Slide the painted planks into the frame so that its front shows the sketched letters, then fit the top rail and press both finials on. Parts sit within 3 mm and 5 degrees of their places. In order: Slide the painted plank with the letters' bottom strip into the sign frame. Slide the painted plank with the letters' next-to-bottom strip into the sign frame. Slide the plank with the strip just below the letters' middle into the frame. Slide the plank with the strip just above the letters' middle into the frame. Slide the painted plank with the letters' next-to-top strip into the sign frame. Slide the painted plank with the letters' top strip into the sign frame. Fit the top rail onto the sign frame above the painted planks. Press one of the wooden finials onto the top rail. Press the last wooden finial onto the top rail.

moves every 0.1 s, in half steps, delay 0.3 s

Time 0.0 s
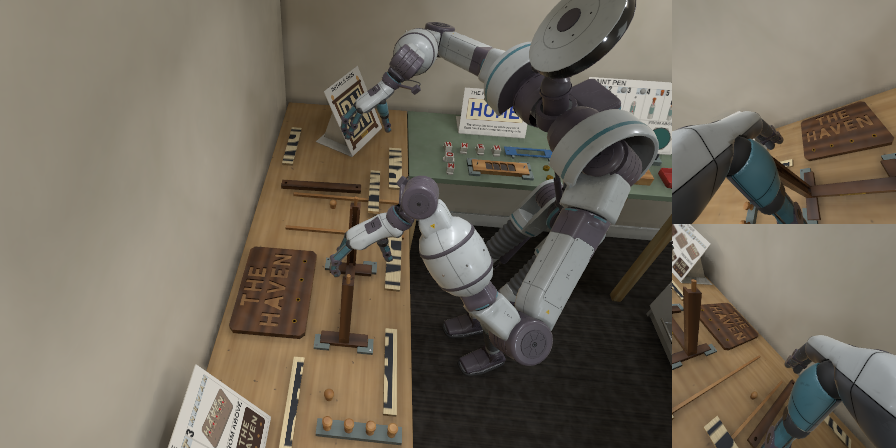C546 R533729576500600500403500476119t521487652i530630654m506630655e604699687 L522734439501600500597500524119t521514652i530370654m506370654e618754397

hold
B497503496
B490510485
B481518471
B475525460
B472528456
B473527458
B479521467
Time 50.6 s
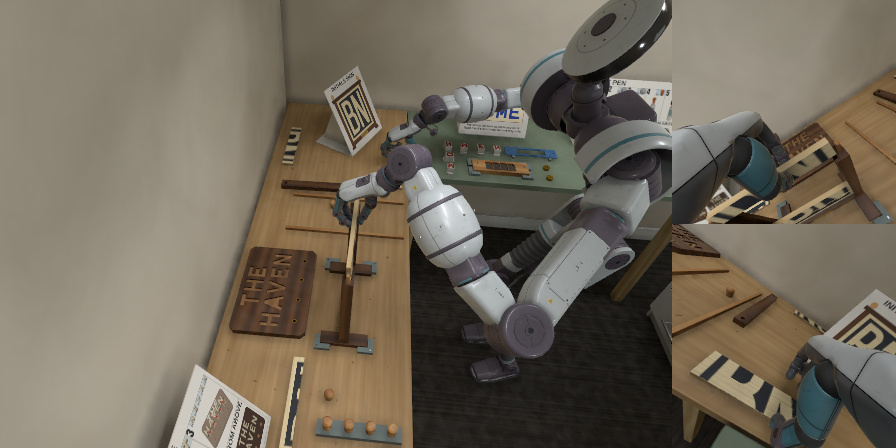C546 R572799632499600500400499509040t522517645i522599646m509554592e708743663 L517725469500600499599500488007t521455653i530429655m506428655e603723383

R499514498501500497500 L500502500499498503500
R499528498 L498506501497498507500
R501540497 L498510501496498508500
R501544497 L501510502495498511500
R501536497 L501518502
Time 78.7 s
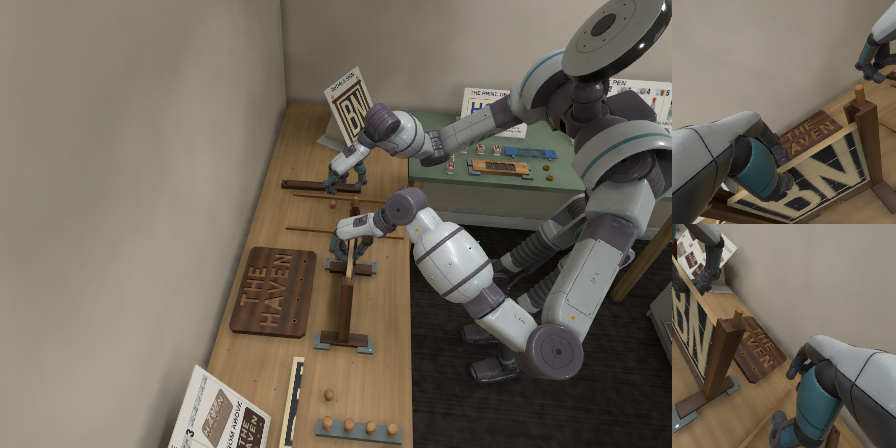C546 R514750525500600501405500468035t523520640i523597642m509554593e598765601 L515746456496600500599504489007t522456653i530429655m506428654e619730373

Lt500501500i500499500m500499500
L500498500
L500488500t500501500i500499500m500499500e495488496
L500476500m500499500
L500456500t500502500i500497500m500497500
L500444500t500507500i500493500m500494500
L500448500t500509500i500491500m500492500
L500466500m500493500
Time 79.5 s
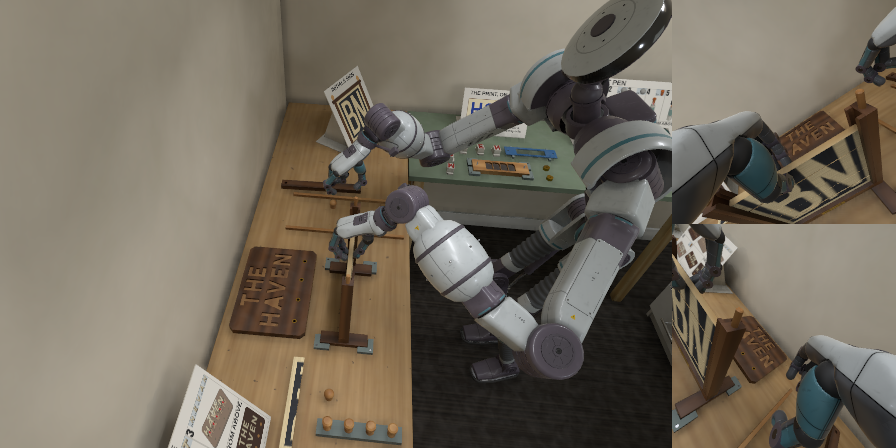C546 R513750525500600501405500468035t523520640i523597642m509554593e597765601 L515743456496600500599504489011t522458653i530427655m506426654e617727373

L499484498
hold
hold
hold
Li500499500
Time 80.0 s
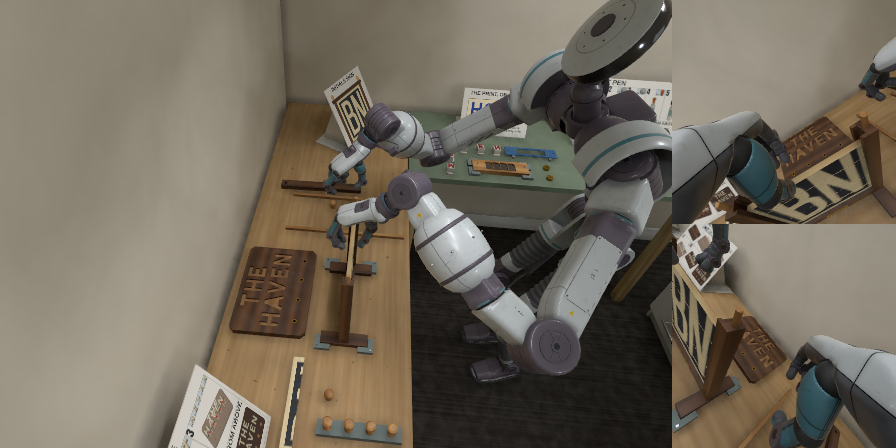C546 R513750525500600501405500468035t523520640i523597642m509554593e597765601 L515733456496600500599504489030t521467653i530417655m506417654e614724373

Lt500505501i499493501m500505498
Lt500519503i497478503m501520483
Lt500533502i494464501m501525464
Lt500537499i493465497m502521451
Lt500528496i495477495m501509460
Lm501503481
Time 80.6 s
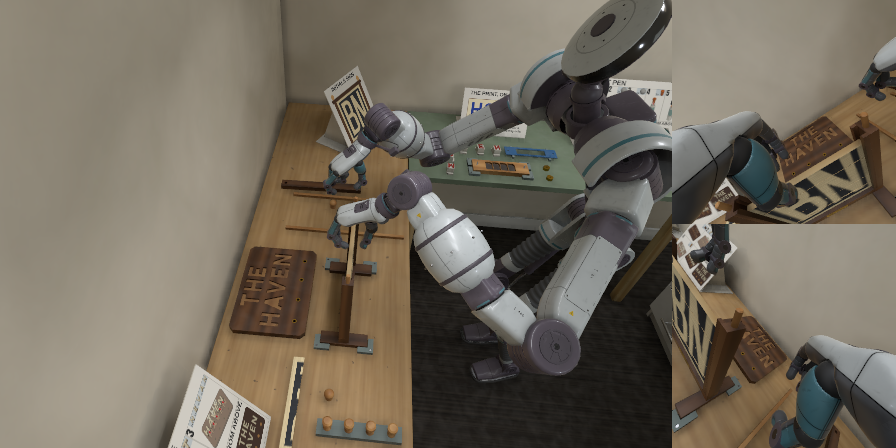C546 R513750525500600501405500468035t523520640i523597642m509554593e597765601 L515733456496600500599504489050t521486656i527393658m507437635e614724373

Lm500501493
Lm500500496
hold
hold
hold
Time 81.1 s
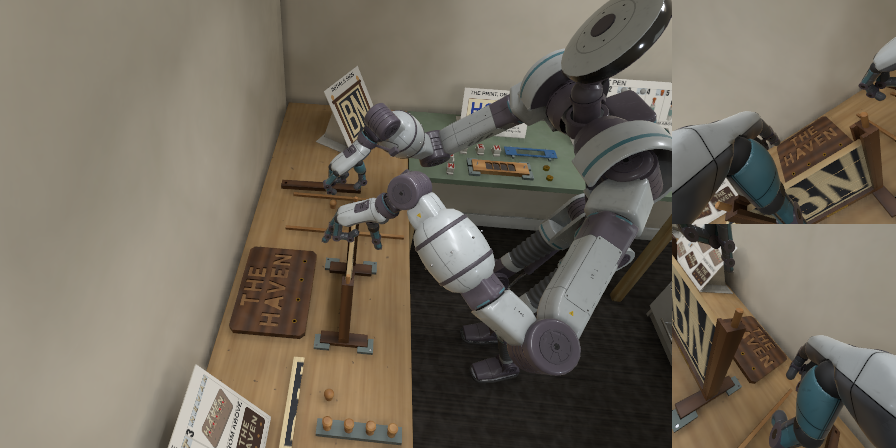C546 R513750525500600501405500468035t523520640i523597642m509554593e597765601 L515733456496600500599504489085t521513652i522371653m508446595e614724373

Rt501498503i500503504m500500504
Rt502489509i501513510m499502522
Rt499478512i504525512m498525548
Rt499473508i505523507m497565554
Rt498479503i506517501m499563535
Rt500490500m500542510
Rt499495499m500521500
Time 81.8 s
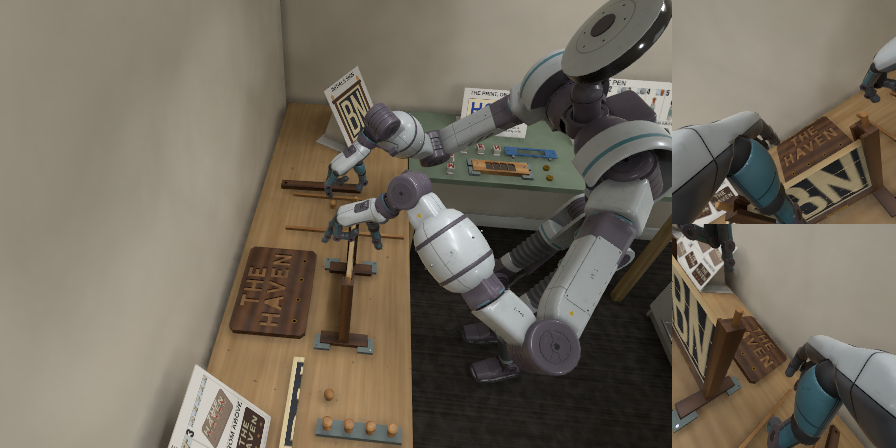C546 R513750525500600501405500468070t523502652i525619655m507567632e597765601 L515733456496600500599504489085t521514652i522370653m508446593e614724373

hold
Rt499499500
hold
Rt500508502i500497501m500497500 L496498498t500498501i499509502
Rt500511502i500494501m500493500 L487498492t500495501i499512502
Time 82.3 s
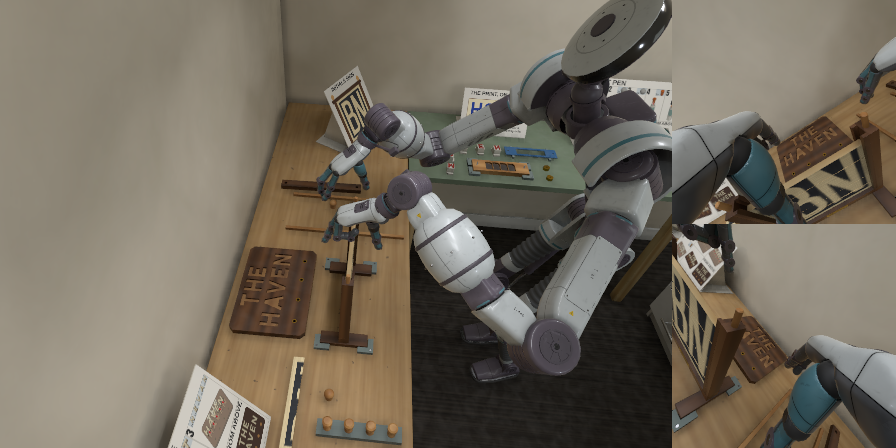C546 R513750525500600501405500468119t522486652i530628654m506629654e597765601 L515733456496600500599504489085t521514652i522370653m508446593e614724373

Rt500513501i500491500m500491500 L471496479t500492501i499513501
Rt500510500i500490499m500490500 L447496461501500497500t500489501i500511500
Ri500491499m500490500 L426498444t500489501i500510500
Ri500491500m500489500 L410504431501500497500t500493499i500510499
Rt499501498i500490500m500489500 L403512421t500495499i500510493e476484511
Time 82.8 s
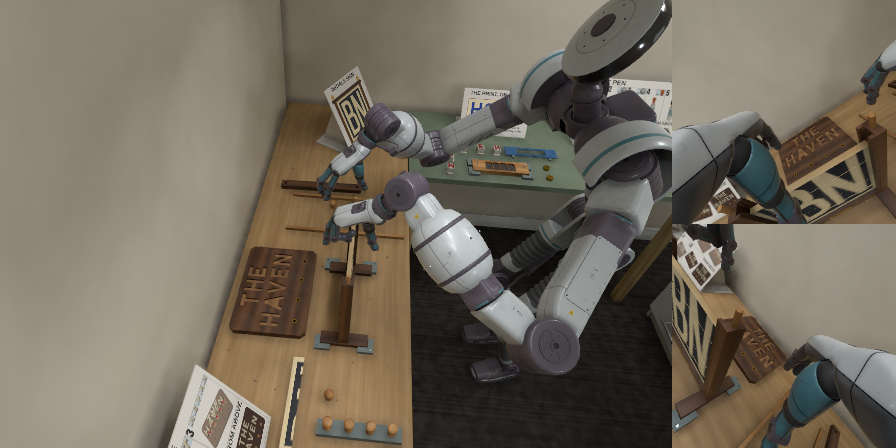C546 R514750525500600501405500468103t522497654i530619655m506622654e597765601 L511733452497600500599503489072t521508653i521385655m508446593e613723374

Rt499505499i500489500m500489500 L405522412499498498500t500494499i502510487e479484512
Rt500508500i500495500m500489500 L414534408499498498500t500491500i503509484e482490512
Rt500510500i500495500m500495500 L430548403499498498500t500491498i501503492
Rt500511500i500496500m500496500 L446564399t501490492i501504494
Rt500505500i500495500 L462574398t502489484
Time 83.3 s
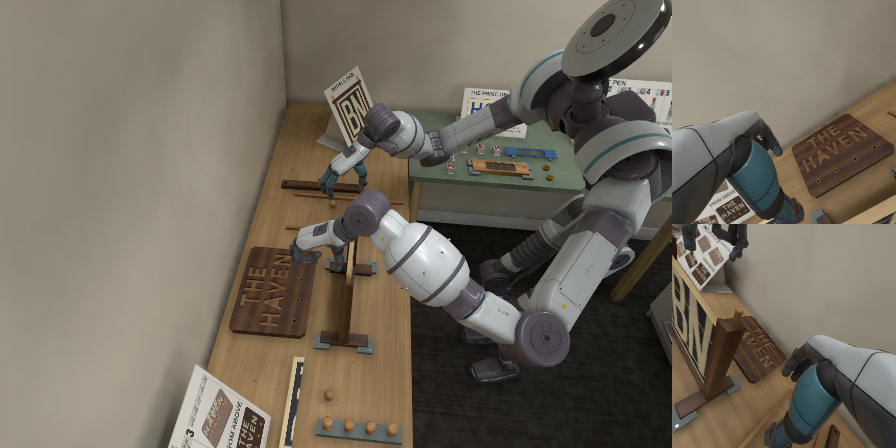C546 R513750525500600501405500468077t521506653i529603654m506604654e598765601 L487736432501600500599499489049t521494653i523403644m508446593e606719378

Rt500499500i500499500m500499500 L475584401t502490482
Rt500501500i500499500m500499500 L484592405t501497491
Rt500505500i500496500m500498500 L488598411t500498496
Rt501516499i500490499m500495499 L491604419t499500503i500502499m500500499e521524495
Rt500501500i500501500m499500500 L495612428498498504500t500499498i500500499m501500500e519526499
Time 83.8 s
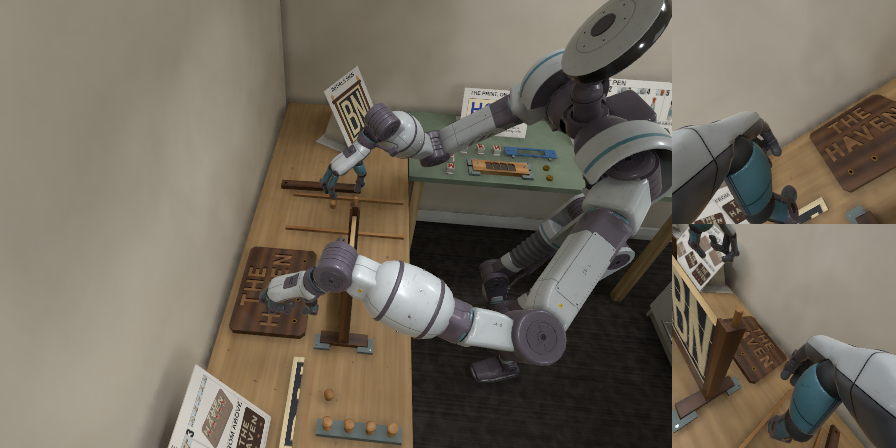C546 R514750525500600501405500468064t521514653i529599654m506599654e598765601 L475757404502600500599498489029t524477635i524409636m508446593e609723378

Rm500502500 L502616438t501499498i500499500e519532504
L509616448t501499497m500500501e519536507
L515610461499500503500e519538507
L515594473e518532505
L513564484
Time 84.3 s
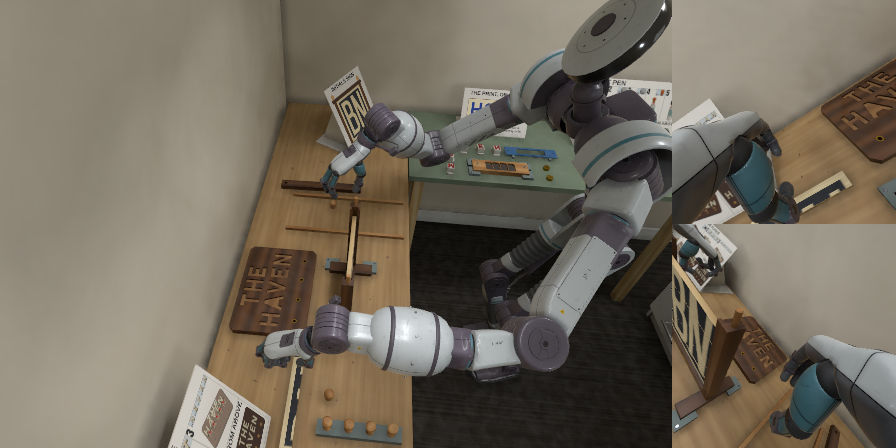C546 R513750525500600501405500468059t521518653i529598654m506598654e598765601 L475786386501600500599499490028t524475634i525409635m509446593e613731379

L510538493
hold
hold
L500500500
L500502500
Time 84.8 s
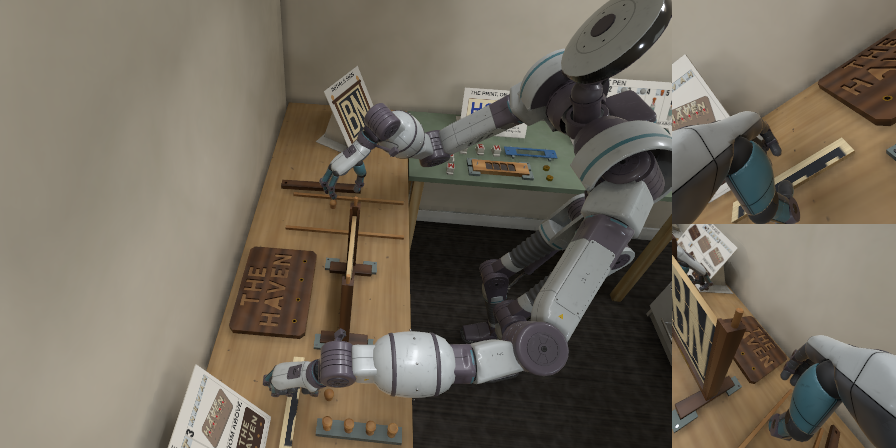C546 R513750525500600501405500468060t521518653i529598654m506598654e597765601 L477802382500600500599499490028t524475633i525408635m508446593e615736379

hold
hold
L499506503
L498516504
L499532506
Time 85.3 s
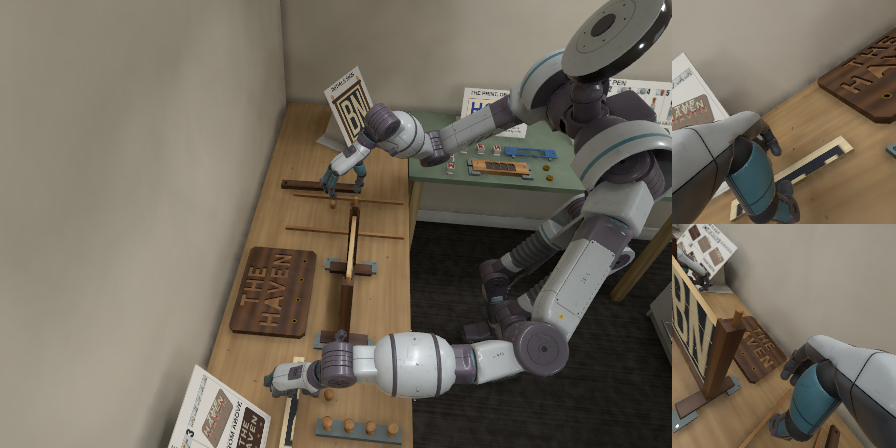C546 R513750525500600501405500468060t521518653i529598654m506598654e597765601 L477802382500600500599500490028t524475633i525408635m508446593e615736379

L499542506
L499542503
L500532500t500498500i500502500
L500522500t500495500i501505500
L500514500t500491500i501508500
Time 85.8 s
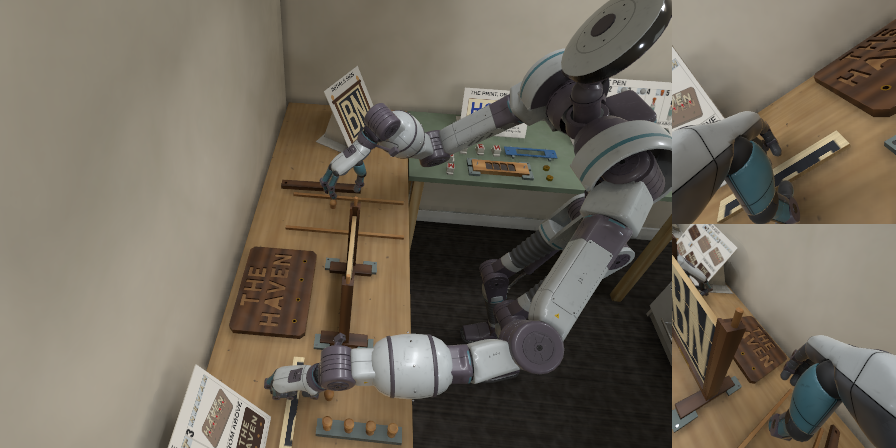C546 R513750525500600501405500468060t521518653i529598654m506598654e597765601 L477810383500600500599500490028t524475633i525408635m508446593e614739383

L500508500t500490500i501510500
Lt500491500i501511501
Lt500496500i500504501
Lt501499498i501505498m500500498
Lt501492495i502511494m500501496
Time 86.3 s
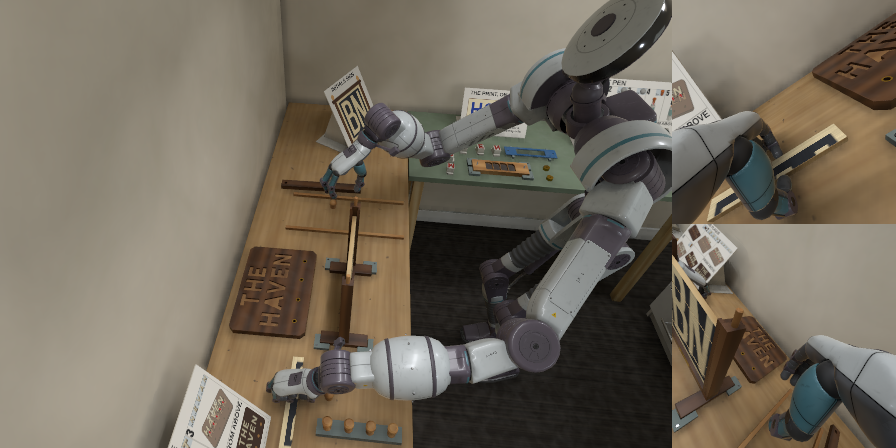C546 R514750525500600500405500468060t521518653i529598654m506598654e598765601 L477813383500600500599500490014t524466634i526418635m508446593e614740384

Lt502485492i503517491
Lt502485494i503515493m500500496
L502502499t502482493i504519492m500500496
L502494499m500500496
L502482499m500500496
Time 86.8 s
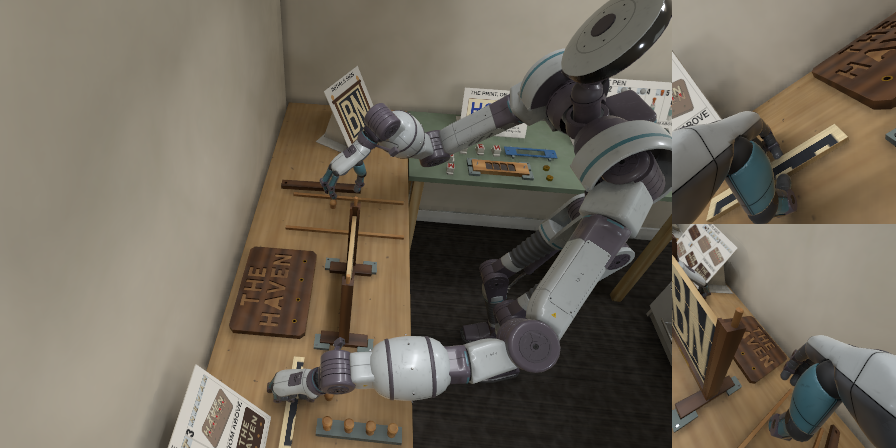C546 R514750525500600501405500468060t521518653i529598654m506598654e598765601 L477813383500600500599500490013t525466632i526419634m508446588e614740384

L500462500m500500496
L500448500
L500454500i501519491m500500496
L502470499
L500488500
